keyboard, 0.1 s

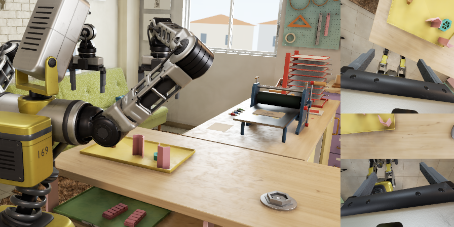R -26 241 1198, 0 100 0, 96 0 -28, 110. L -301 273 1398, 0 100 0, 96 0 -28, 110. Base. Camera 569, 1 25 97, 100 -4 0

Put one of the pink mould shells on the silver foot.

B 0 0 3.3
